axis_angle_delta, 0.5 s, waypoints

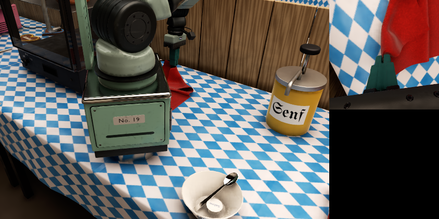R 202 410 74, -5 -9 -99, -70 -70 10, 2. Camera -2 -694 573, 12 82 -55, 99 -14 0

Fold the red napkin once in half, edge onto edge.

position: 4.0 4.0 -5.0; rotation: 0.80 0.60 0.00 1.4; gripper: 0.0
